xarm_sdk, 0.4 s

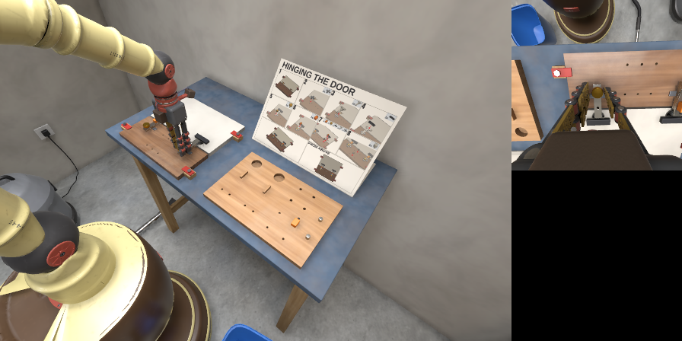R 459 97 42, 0 0 -100, -1 100 0, 33. Base. Camera 127 -486 642, 52 40 -76, 63 -78 2
arm.set_servo_cartesian([459.1, 96.9, 42.4, -180.0, 0.2, -179.2])
arm.set_gripper_position(212)
base.move(0.0, 0.0, 0.0)

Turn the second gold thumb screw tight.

arm.set_servo_cartesian([459.0, 97.1, 42.3, -180.0, 0.1, -179.3])
arm.set_gripper_position(0)
